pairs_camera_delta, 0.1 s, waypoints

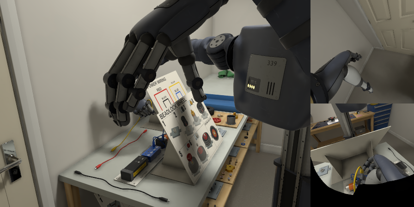R -11 42 1197, 60 55 58, 46 35 -82, 2, tips 17 35 106, 18 57 108, 6 45 63, -10 42 56, -22 42 51. L 7 -3 326, 5 95 31, 89 -18 42, 96, tips 15 12 123, 21 -106 124, 4 -106 125, -13 -107 122, -28 -104 102. Camera 600, -4 -95 -31

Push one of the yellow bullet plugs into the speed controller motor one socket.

R: position x=+1 y=+46 z=-10 rotation rx=-3.9 ry=+7.9 rz=+1.3 grip=-1 thumb thumb_x=+1 thumb_y=+7 thumb_z=-3 index index_x=+2 index_y=-10 index_z=-7 middle middle_x=+0 middle_y=-1 middle_z=+1 ring ring_x=+0 ring_y=+0 ring_z=+0 little little_x=+0 little_y=+0 little_z=+0 | L: position x=+0 y=+0 z=+1 rotation rx=+0.0 ry=-0.3 rz=-0.1
